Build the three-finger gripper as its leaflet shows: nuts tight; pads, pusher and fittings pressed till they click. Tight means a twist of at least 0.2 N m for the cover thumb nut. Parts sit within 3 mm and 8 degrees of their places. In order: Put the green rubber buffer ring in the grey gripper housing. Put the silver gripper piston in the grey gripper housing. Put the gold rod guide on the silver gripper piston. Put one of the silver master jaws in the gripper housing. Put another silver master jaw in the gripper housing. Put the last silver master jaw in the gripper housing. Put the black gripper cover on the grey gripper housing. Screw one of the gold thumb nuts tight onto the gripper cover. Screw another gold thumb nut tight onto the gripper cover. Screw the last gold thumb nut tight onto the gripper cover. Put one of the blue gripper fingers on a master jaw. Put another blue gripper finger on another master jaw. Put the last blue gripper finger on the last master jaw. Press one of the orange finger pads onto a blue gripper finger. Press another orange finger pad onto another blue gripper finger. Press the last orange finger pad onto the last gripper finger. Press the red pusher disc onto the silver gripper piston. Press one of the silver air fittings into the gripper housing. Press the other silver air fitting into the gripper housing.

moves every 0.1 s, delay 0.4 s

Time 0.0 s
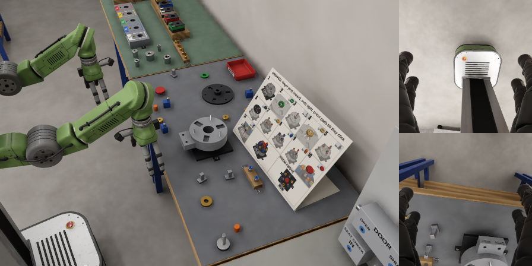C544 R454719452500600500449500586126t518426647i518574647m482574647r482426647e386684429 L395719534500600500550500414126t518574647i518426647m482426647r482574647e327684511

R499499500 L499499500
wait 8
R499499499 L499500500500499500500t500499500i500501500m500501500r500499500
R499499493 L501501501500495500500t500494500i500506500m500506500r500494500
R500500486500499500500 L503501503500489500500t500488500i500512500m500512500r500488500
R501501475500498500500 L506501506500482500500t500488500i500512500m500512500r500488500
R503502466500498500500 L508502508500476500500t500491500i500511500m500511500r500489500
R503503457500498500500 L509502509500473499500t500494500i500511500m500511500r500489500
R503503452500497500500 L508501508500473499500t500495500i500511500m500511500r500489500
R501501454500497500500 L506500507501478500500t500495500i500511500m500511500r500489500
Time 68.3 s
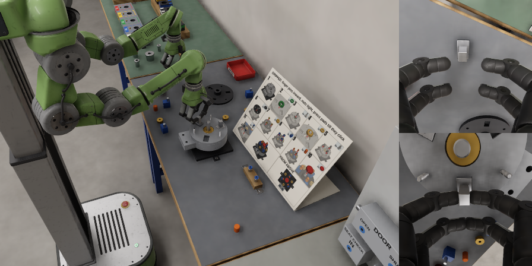C544 R493727507500600500436500424007t518488631i518511631m482506630r482494630e430675462 L469738606500600499576500565034t519525631i518475631m482475631r482525631e407686562

R499502500
R499502500
hold
R500500499
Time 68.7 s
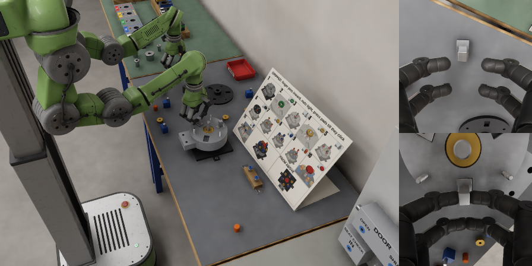C544 R493728507500600500436500424007t518488631i518511631m482506630r482494630e431676462 L469738606500600499576500565034t519525631i518475631m482475631r482525631e407686562

hold
hold
Rt500504497i500492496m500495497r500505497
Rt500502499i500497499m500498499r500502499
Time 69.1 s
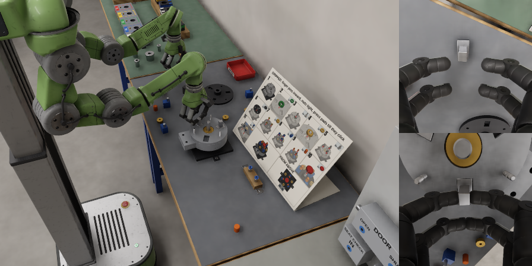C544 R493729507500600500436500424007t518488631i518511631m482506630r482494630e431676462 L469738606500600500576500565034t519525631i518475631m482475631r482525631e407686562

Rt500499500i500501500m500501500r500499500
Rt500499500
Rt500498500i500502500m500502500r500498500
Rt500497500i500502500m500502500r500498500
R499500499t500495500i500505500m500507500r500493500
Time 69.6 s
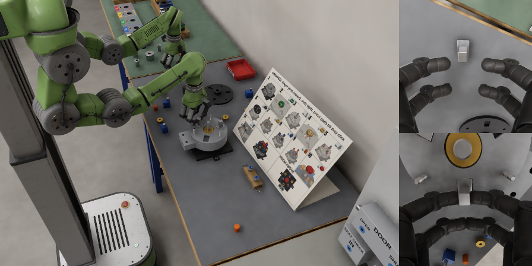C544 R493729507500600500436500424008t518487631i518511631m482506630r482494630e431676462 L469738606500600499576500565034t519525631i518475631m482475631r482525631e407686562

Rt500494499i500507499m500511500r500489500
Rt500497499i500505499
Rr500494501
Rm500503501
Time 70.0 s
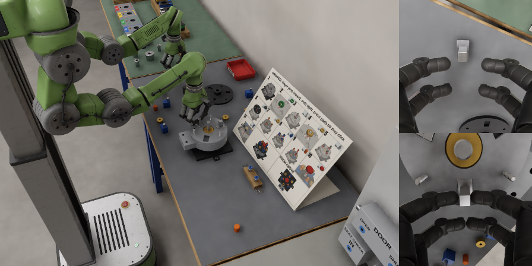C544 R493729507500600500436500424013t518484631i518514632m482508630r482492630e431676462 L469738606500600499576500565034t519525631i518475631m482475631r482525631e407686562

hold
R499498499r500499500
R499492500
R499484500
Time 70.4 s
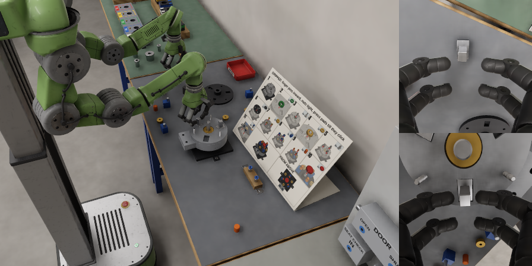C544 R493729507500600500436500424023t518481630i518519631m482519630r482482631e431676462 L469738606500600499576500565034t519525631i518475631m482475631r482525631e407686562

R499475500
R499470500
R499473500
R499479499
R499489499e504498502
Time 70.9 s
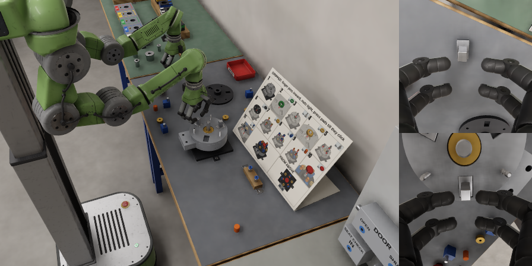C544 R493725508500600500436500424023t518481630i518519631m482519631r482481631e431675462 L469738606500600499576500565034t519525631i518475631m482475631r482525631e407686562

R499496499
hold
hold
hold
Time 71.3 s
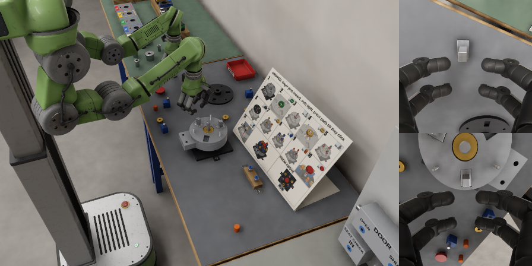C544 R493715508500600500436500424023t518481630i518519631m482519631r482481631e431670463 L469738606500600499576500565034t519525631i518475631m482475631r482525631e407686562

Rt500494506i500506506m500506506r500494506
Rt500482513i500523515m500523515r500477515
Rt500463517i500542517m500542517r500458517
Rt500457512i500547510m500547510r500453510
Rt500465504i500534502r500466502
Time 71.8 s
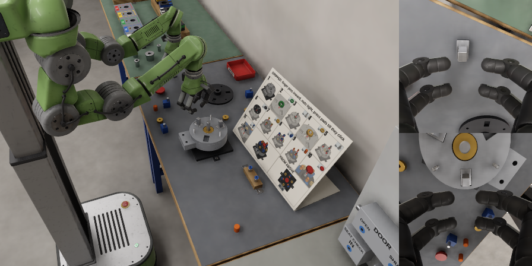C544 R493715508500600500436500424023t518480630i518519631m482519631r482481631e432670463 L469738606500600500576500565034t519525631i518475631m482475631r482525631e407687562

Rt500479498i500518498m500517498r500482498
Rt500491498
hold
R500499498t500505500i500497500m500499500r500502500
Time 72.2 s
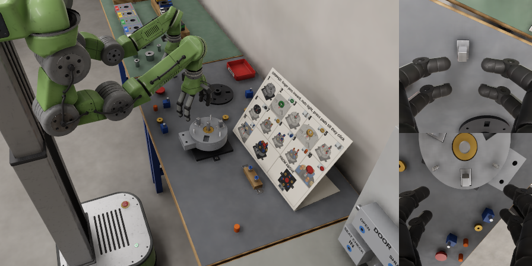C544 R493715508500600500436500424107t518440649i518563649m482563649r482437649e432670463 L469738606500600499576500565034t519525631i518475631m482475631r482525631e407687562

R503499493500502500500t500512500i500491500m500493500r500509500
R506499486500503500500t500512500i500488500m500489500r500512500
R511500477500505500500t500510499i500489499m500490499r500511499
R515500469500507500500t500506499i500490499m500491499r500510499
R520499462500510500500t500505500i500489500m500490500r500511500
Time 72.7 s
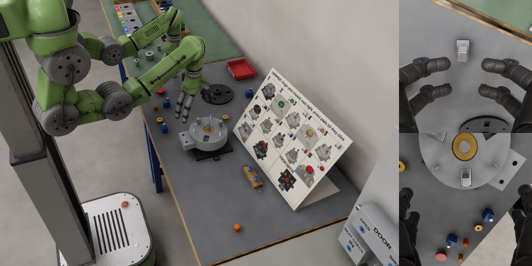C544 R493715508500600500436500424126t518427647i518574647m482573647r482426647e432670463 L469738606500600500576500565034t519525631i518475631m482475631r482525631e407687562

R523498457500511500500t500504500i500488500m500489500r500512500
R524499454500512500500t500505500i500488500m500489500r500513500
R522500453499512500500t500507500i500488500m500489500r500512500
R518502450499512499500t500508500i500488500m500489500r500512500
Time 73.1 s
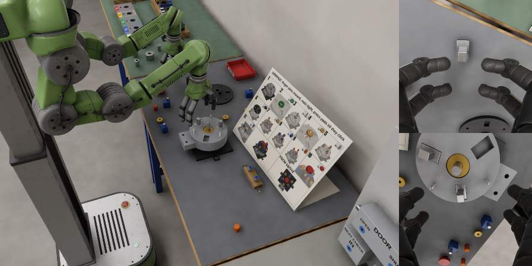C544 R498715499500600500430500428102t518441646i518559647m482560647r482440647e433670461 L469738606500600499576500565034t519525631i518475631m482475631r482525631e407687562

R514503448499512499500t500508500i500488500m500489500r500512500
R508503447500512500500t500508500i500488500m500488500r500512500
R504501448500512500500t500509500i500488500m500488500r500512500
R499501448499512499500t500509500i500488500m500488500r500512500
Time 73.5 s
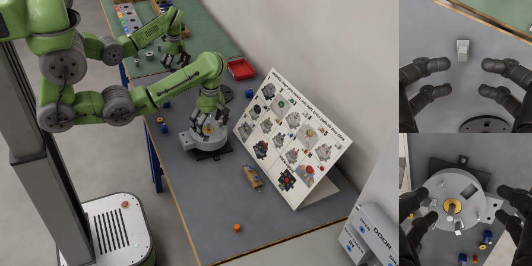C544 R508715481499600501419500441082t518447646i518546647m482548647r482455646e437670456 L469738606500600499576500565034t519525631i518475631m482475631r482525631e407687562

R495502449499511499500t500512500i500489500m500488500r500511500
R491504449499511500500t500512500i500495500m500494500r500505500
R489505449499512500500t500512500i500496500m500494500r500504500
R490504448499512500500t500508500i500499500m500498500r500501500
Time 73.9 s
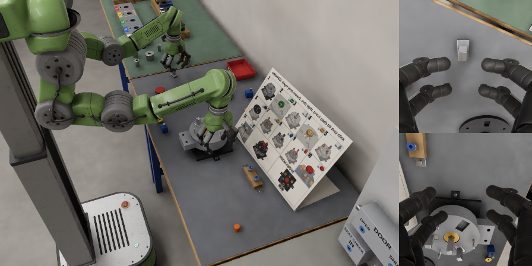C544 R512716460499600501410500456059t518457647i518532647m482535647r482468647e438670450 L469738606500600499576500565034t519525631i518475631m482475631r482525631e407687562

R490504449499511500500t500502499i500492498m500492498r500508498
R491504455499510500500t500502500i500499500m500497500r500501500
R492504463499509500500i500499500m500498500r500501500
R493503473500507500500t500505499i500497499m500496499r500503499
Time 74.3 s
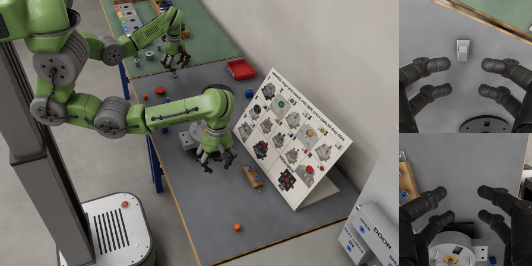C544 R510717438500600501404500472035t518471647i518523647m482525647r482477647e435672445 L469738606500600499576500565034t519525631i518475631m482475631r482525631e407687562

R493502482500504500500t500501500i500501500m500501500r500499500
R495500490499502500500t500501500i500499500m500498500r500501500
Rt500503500i500495499m500495499r500505499
Rt500499500i500501500m500501500r500499500
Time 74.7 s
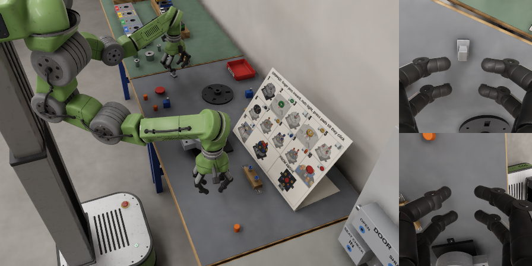C544 R507719421500600501401500485028t518475646i518519646m482520646r482481646e434673440 L469738606500600500576500565034t519525631i518475631m482475631r482525631e407687562

Rt500501501i500503501m500503501r500497501
Rm500505501
hold
Rt500501500m500501500 L499502499t500497499i500502499m500502499r500498499
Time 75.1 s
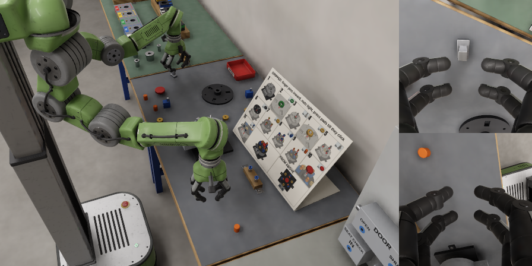C544 R505720414500600501400500490025t518477646i518519646m482519646r482481646e434673439 L469738606500600500576500565034t519525631i518475631m482475631r482525631e407687562

L498506498500501500500i500505498m500504498r500496498
L498511497t500497500i500503500m500503500r500498500
L498515497t499500500i500501500m500501500r500499500
L499516498t500498499i500503499m500504499r500496499
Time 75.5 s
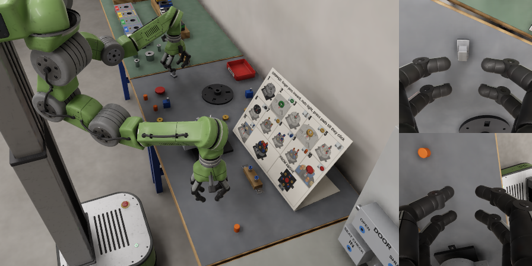C544 R506720414500600500400500490026t518479647i518521647m482521647r482479647e434673439 L469738606500600500576500565034t519525631i518475631m482475631r482525631e407687562

L500513500t500501500i500501500m500500501r500500501
L500508500t500499500i500504499m500503499r500497499
Lt500499501i500500501m500500501r500500501
Lt500499500i500502500m500502500r500498500
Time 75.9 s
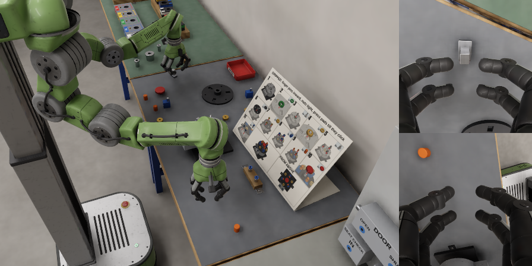C544 R505720414500600500400500490025t518479647i518521647m482521647r482479647e434673439 L469741605500600499577500564027t519522630i518479630m482478630r482522630e406689562

Lt500497498i500504498m500505498r500495498
Lt500499500i500499500m500500501r500500501
Lm500499501r500501501
Lm500497501
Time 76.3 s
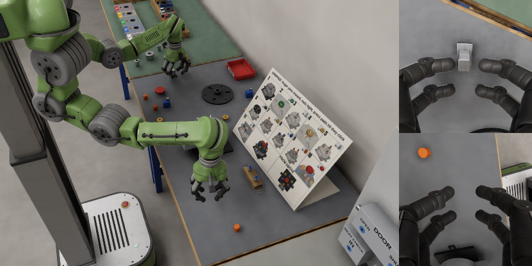C544 R506720414500600500400500490025t518479647i518521647m482521647r482479647e434673439 L469746605500600499577500564024t518521630i518481630m482480630r482520630e406690561

Lr500501500
hold
hold
L498500499
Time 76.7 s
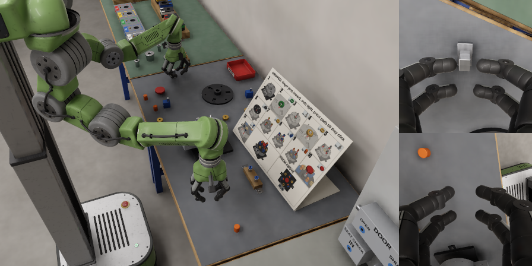C544 R505720414500600500400500490025t518479647i518521647m482521647r482479647e434673439 L469746605500600500577500564022t518520630i518481630m482482630r482519630e406690561

L497501499
L497501500
hold
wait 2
Lt500494500i500505500m500505500r500495500
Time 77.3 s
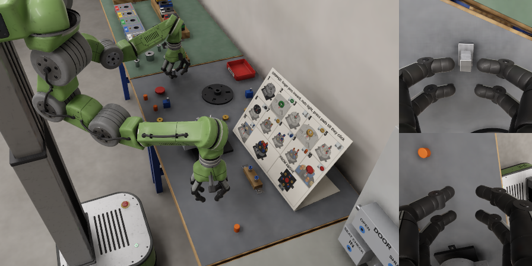C544 R506720414500600500400500490025t518479647i518521647m482521647r482479647e434673439 L469746605500600500577500564024t518520630i518480630m482480630r482520630e405690561

hold
Lr500495500
Lt500497500i500505500m500505500r500495500
Lt500498500i500505500m500505500r500495500
Lt500498500m500505500r500495500
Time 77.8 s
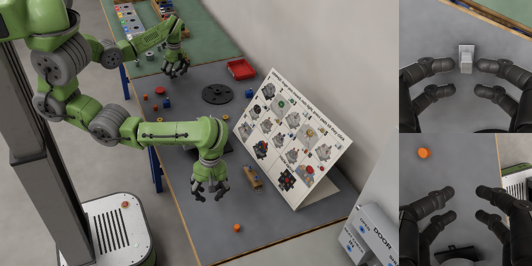C544 R506720414500600500400500490025t518479647i518521647m482521647r482479647e434673439 L468747605500600500577500564022t518519630i518481630m482481630r482519630e405690561

Lt500502500i500505500m500505500r500495500
Li500499500m500505500r500495500
Lm500505500r500495500
Lm500505500r500495500
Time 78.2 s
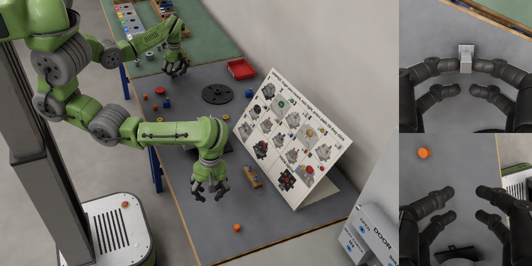C544 R506720414500600500400500490025t518479647i518521647m482521647r482479647e434673439 L468747605500600500577500564010t518513631i518487630m482488631r482512631e405690561

Lt500497499i500505499m500502499r500498499
Lt500494498i500509497m500505496r500495496
Lt500497500i500502500m500503499r500498499
L499496500i500501499m500503499r500497499
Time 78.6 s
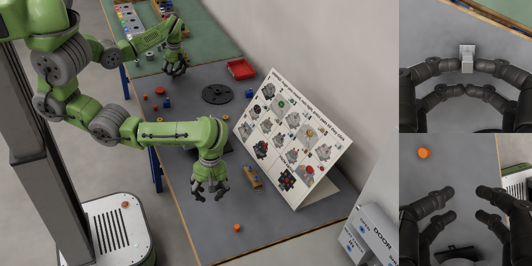C544 R505720414500600500400500490025t518479647i518521647m482521647r482479647e434673439 L468746605500600500577500564012t518515631i518488631m482492631r482507631e405690561

L499492500t500496498i500504497m500506497r500494497
L499484500500501500500t500494496i500508494m500509494r500491494
L499476499500502500500i500508495
L500466496500502500500t500494497i500509496m500509495r500490495
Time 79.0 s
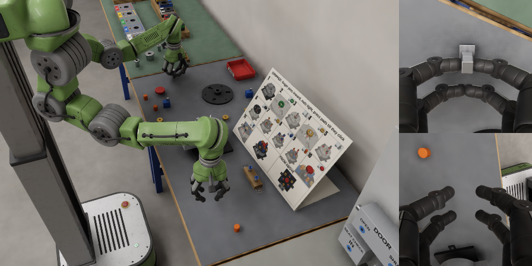C544 R506720414500600500400500490025t518479647i518521647m482521647r482479647e434673439 L468746605500600500577500564009t518514631i518489631m482493631r482506631e405690561

L500456493500503500500
L502449486500504500500
L505450478500506500500
L509457468499508501500
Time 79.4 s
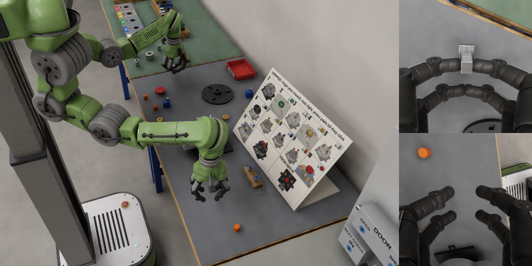C544 R506720414500600500400500490025t518479647i518521647m482521647r482479647e434673439 L469741605500600500577500563008t518512630i518489630m482494630r482506630e406688561

L513466458499509501500
L514478450499509501500
L513490445500510500500
L513497444500510500500
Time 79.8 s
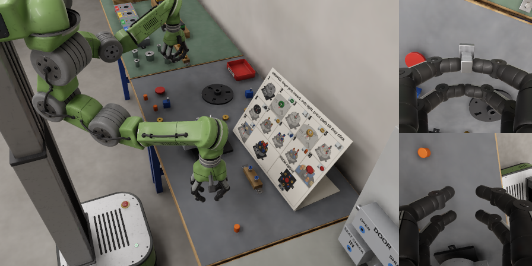C544 R505720414500600500400500490025t518479647i518521647m482521647r482479647e434673439 L470722599501600500581499559007t518512630i518489630m482494631r482505631e407681560

L513498444499510500500
L513498445499510500500
L512499444499511500500
L512499443499511500500
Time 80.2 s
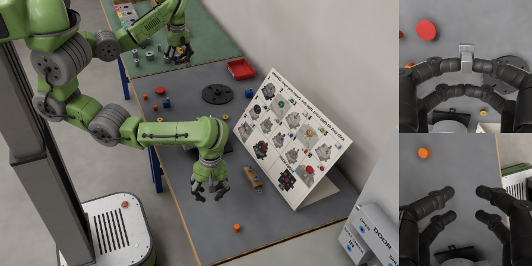C544 R506720414500600500400500490025t518479647i518521647m482521647r482479647e434673439 L476712577501600500589499546007t518512630i518489630m482494631r482505631e408676553

L513498444499510500500
L513498446499510500500
L512498447500510500500
L512499447500510499500
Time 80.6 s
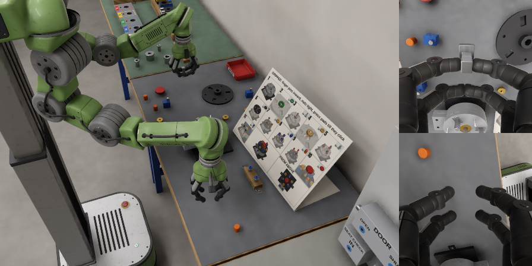C544 R506720414500600500400500490025t518479647i518521647m482521647r482479647e434673439 L482712554500600500595500532007t518512630i518489630m482494631r482505631e410676545

L512499447499510499500
L512498447499510499500
L512498446499510499500
L512498445499511499500
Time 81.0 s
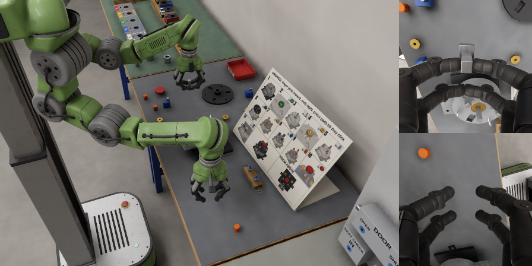C544 R506720414500600500400500490025t518479647i518521647m482521647r482479647e434673439 L488711534499600500598500520007t518512630i518489630m482494631r482505631e415675538

L513500445499511500500
L514504446499510499500
L514511447499509499500
L510520454499508499500
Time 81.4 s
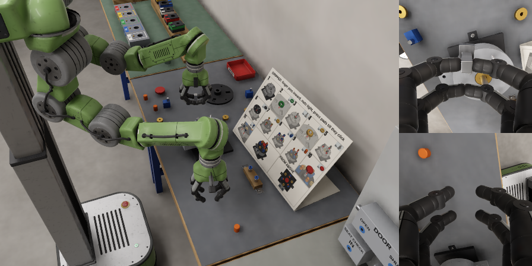C544 R506720414500600500400500490025t518479647i518521647m482521647r482479647e434673439 L494711509500600500600500503007t518512630i518489630m482494631r482505631e422673528

L506526466499507499500
L503527480499505498500
L501523492
L499515499
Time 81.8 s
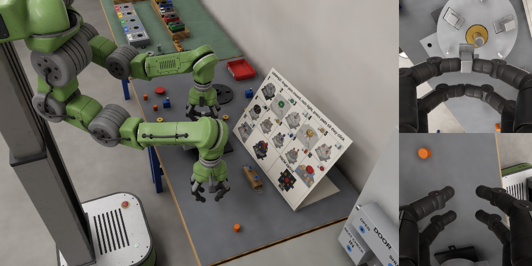C544 R506720414500600500400500490025t518479647i518521647m482521647r482479647e434673439 L501715486499600500599501489007t518512630i518489630m482494631r482505631e431670517

L499506502499500499500
hold
hold
hold
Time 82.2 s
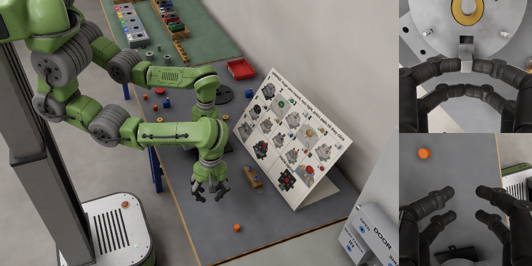C544 R506720414500600500400500490025t518479647i518521647m482521647r482479647e434673439 L502725478500600500599500483007t518512630i518489630m482494631r482505631e433671511

hold
hold
L498499502
hold
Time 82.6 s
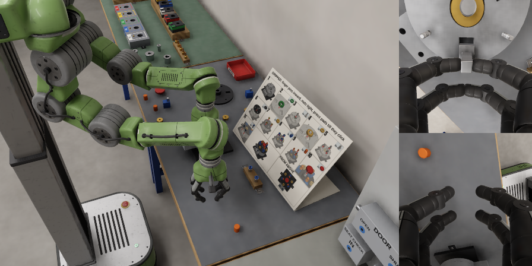C544 R506720414500600500400500490025t518479647i518521647m482521647r482479647e434673439 L502726478500600500599500483007t518512630i518489630m482494631r482505631e433672512

hold
hold
L499498502501500500500
L499498503502499500500
L499498503502499500500
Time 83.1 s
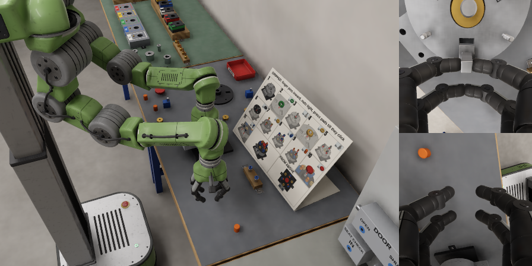C544 R506720414500600500400500490025t518479647i518521647m482521647r482479647e434673439 L502726479500600500599500483007t518512630i518489630m482494631r482505631e433672512

L499499503
L499499502501500500500
hold
hold
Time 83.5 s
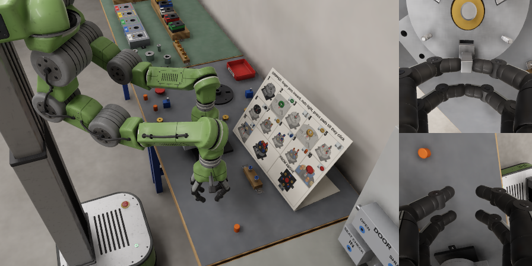C544 R506720414500600500400500490025t518479647i518521647m482521647r482479647e434673439 L502726479500600501599500484007t518512630i518489630m482494631r482505631e433672512

hold
L498500501
L497502500
L498503500
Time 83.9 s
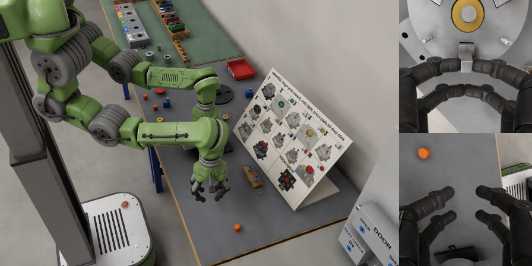C544 R506720414500600500400500490025t518479647i518521647m482521647r482479647e434673439 L502726480500600503599501484007t518512630i518489630m482494631r482505631e433671512

L499502500
L499502501
L498503501
L499502501
hold
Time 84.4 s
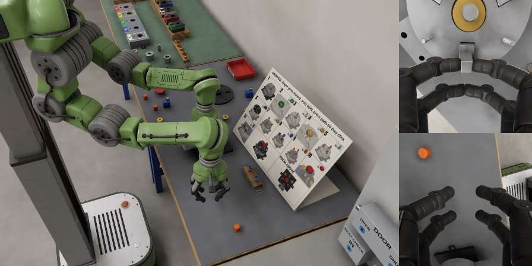C544 R506720414500600500400500490025t518479647i518521647m482521647r482479647e434673439 L502727479500600503599501484007t518512630i518489630m482494631r482505631e433672512

L499500501
L498501502
L497501501
L497501500
